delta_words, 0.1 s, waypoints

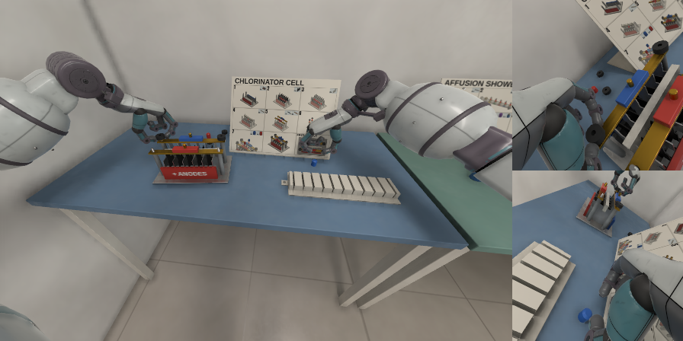R 228 367 532, 0 100 0, -99 0 17, 19, tips 25 31 133, 25 86 135, 9 54 93. L -339 311 533, 0 100 0, -45 0 -89, 8, tips 15 -38 133, 37 -77 135, 9 -56 86. Camera 423, 0 65 76, 100 0 0

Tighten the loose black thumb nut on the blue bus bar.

R up 1 cw 1 open 1t500500500i500500500m500500500 L right 0 tipaway 0 close 2t493499500i505501500m500500500
